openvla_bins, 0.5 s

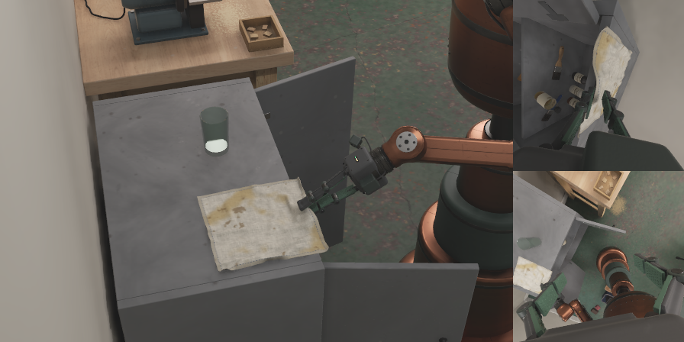R 188 -568 1907, 3 75 66, 53 -57 62, 138. L 124 81 1786, -82 53 20, -52 -55 -65, 21. Camera 2177, -3 -75 -67

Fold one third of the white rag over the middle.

128 128 128 128 128 128 255 122 128 127 144 169 80 16
